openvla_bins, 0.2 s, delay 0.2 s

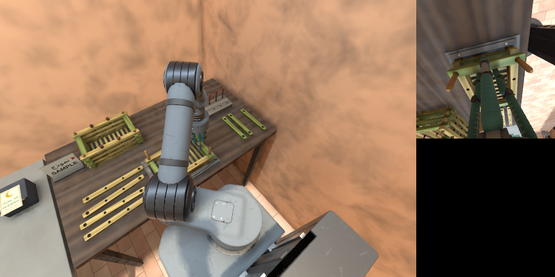R -45 23 962, 0 60 80, 92 32 -24, 35. Base. Camera 863, 0 -59 -80

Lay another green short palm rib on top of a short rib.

128 128 128 128 128 128 3 128 128 128
